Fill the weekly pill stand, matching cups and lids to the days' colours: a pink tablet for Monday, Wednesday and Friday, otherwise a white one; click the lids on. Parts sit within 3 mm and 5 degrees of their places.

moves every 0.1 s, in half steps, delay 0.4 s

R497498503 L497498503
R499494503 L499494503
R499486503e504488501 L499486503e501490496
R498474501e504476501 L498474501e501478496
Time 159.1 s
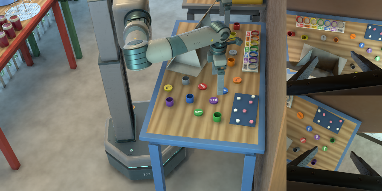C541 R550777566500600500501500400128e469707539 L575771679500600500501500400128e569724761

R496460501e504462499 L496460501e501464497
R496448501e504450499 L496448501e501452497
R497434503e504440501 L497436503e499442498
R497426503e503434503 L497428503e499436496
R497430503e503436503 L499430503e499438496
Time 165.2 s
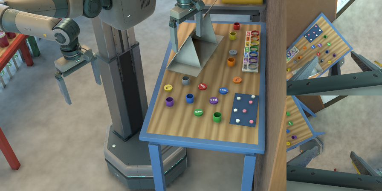C541 R417727514500600500426500433128e343657556 L519721570500600500426500433128e576674629

hold
hold
hold
hold
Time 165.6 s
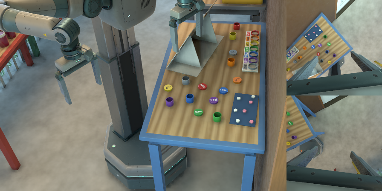C541 R417727514500600500426500433128e343657556 L519721570500600500426500433128e576674629

hold
L507500512e506496508
L518504521e517486520
L539516543e540484545
L558528566
L576540585
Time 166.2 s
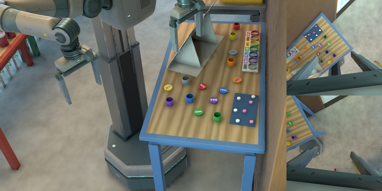C541 R417727514500600500426500433128e343657556 L519721570500600500426500433128e576674629

L587548594499500498500
L593552595
L593554595
L593554595
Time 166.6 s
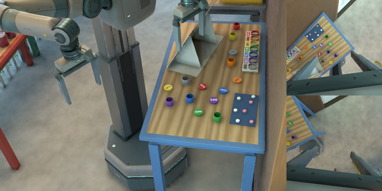C541 R417727514500600500426500433128e343657556 L522723573500600500426500433128e581672635

L592554598500500500500
L595556601e562544623
L595560603499498498500e557542633
L595560603e548538635
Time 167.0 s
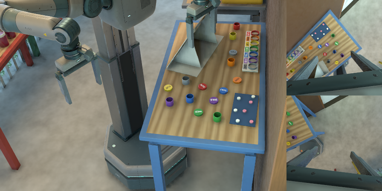C541 R418727514500600500426500433128e343657556 L538732589501600499426500433128e594678651

L595558603
L593556602
L592556603
L589556606500500497500
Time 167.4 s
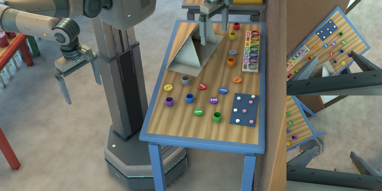C541 R417727514500600500426500433128e343657556 L552741604501600498426499433128e605685671

L586556608
L580558613499500498500
L575558617499500498500
L572562620
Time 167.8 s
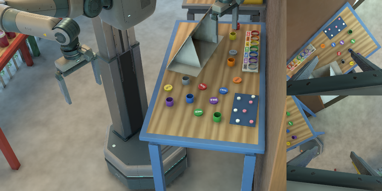C541 R417727514500600500426500433128e343657556 L567750620501600498426499433128e611692693

L569564620499498498460
L565566618497498497460
L562566618497498497460
L558564621499500496462
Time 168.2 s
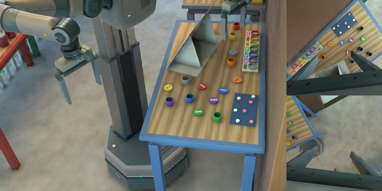C541 R418727514500600500426500433128e343657556 L580760637502600497426500433128e611698718

L553560625500500497500
L548558629
L545558632499498498500
L541560633497496497500
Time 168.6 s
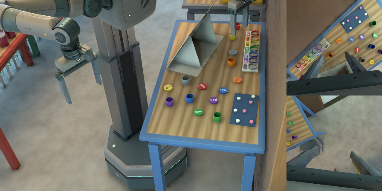C541 R418727514500600500426500433128e343657556 L591770655502600496426499432084e605701742

L535562632497494497500
L531562630497492497500
L530560629499490498500
L527560632499488498500
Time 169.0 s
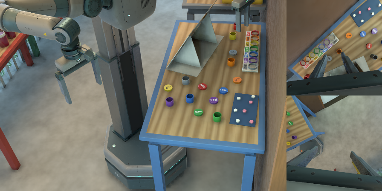C541 R418727514500600500426500433128e343657556 L599780675503600496426500432055e596700762

L528562633500484497500e441472563
L525560636499480496500e440474556
L521560637499478496500e443474550
L515562636497474497500e448474544
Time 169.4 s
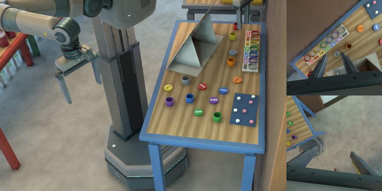C541 R418727514500600500426500433128e343657556 L605790696504600495429499429055e584695778

L511564634497470497500e456478534
L507564633497466497500e462480529
L507566633500464497500e470486523
L504568630500462497500
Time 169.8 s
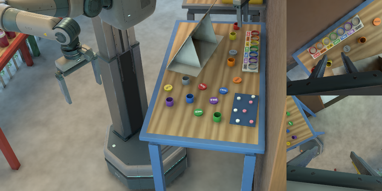C541 R418727514500600500426500433128e343657556 L609801717506600495436500423055e575690787

L502570624500462497500
L504568614500466497500
L504562601500472497500
L503552576500480497500
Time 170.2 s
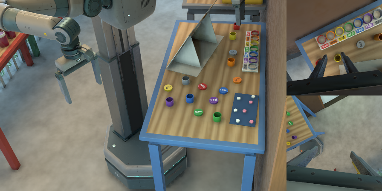C541 R418727514500600500426500433128e343657556 L610810735508600494449499414055e568687792

L501540551500486497500
L499524527
hold
hold
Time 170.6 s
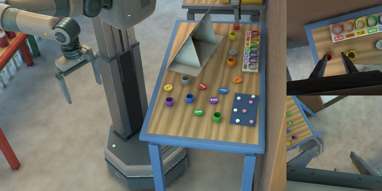C541 R418727514500600500426500433128e343657556 L611822756510599496468499405055e567687793

hold
hold
hold
L498510501
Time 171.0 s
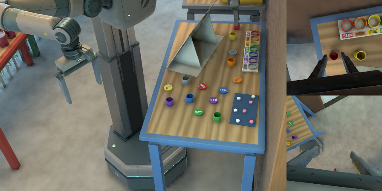C541 R418727514500600500426500433128e343657556 L611828762511599497474500403055e569688792

L498522501
L498528501
L500528500
L501520502
L500514503
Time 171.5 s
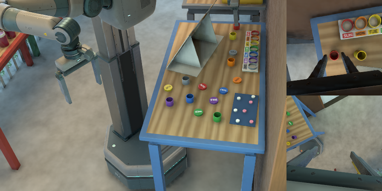C541 R418727514500600500426500433128e343657556 L611828762512599497474500403055e569689791

hold
L498502501
hold
L500500500500500500475
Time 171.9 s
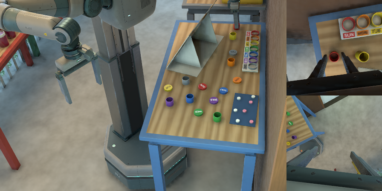C541 R418727514500600500426500433128e343657556 L612832762512599497474500403055e572691789

hold
L498498501
hold
hold
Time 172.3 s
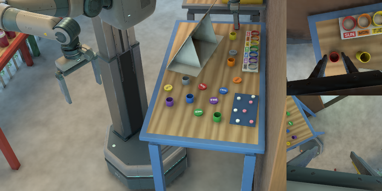C541 R418727514500600500426500433128e343657556 L612834763511599497474500403055e573691789

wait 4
L497496503
hold
hold
L498498501
hold
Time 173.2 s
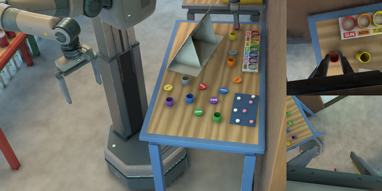C541 R418727514500600500426500433128e343657556 L612834763511599497474500403039e573691789

hold
L500488500e489498509
L503474495e480494517
L516452482500498500500e476486518
L532438463500494500500e483490514
L553434442500490500500
